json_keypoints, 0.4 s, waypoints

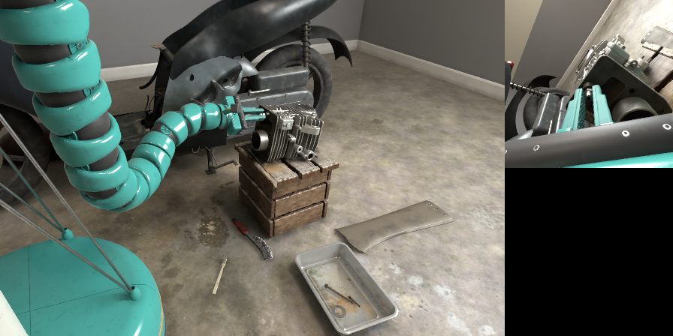R 695 -296 434, 75 -63 -19, -57 -49 -66, 13. Camera -267 -632 884, 79 30 -54, 35 -94 0
{"arm": {"points": [604.4, -220.4, 456.0, 704.3, -287.9, 444.7, 685.6, -304.0, 422.9]}}

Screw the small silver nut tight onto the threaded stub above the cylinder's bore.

{"arm": {"points": [604.7, -219.8, 456.4, 696.0, -298.5, 447.3, 694.2, -292.4, 420.0]}}
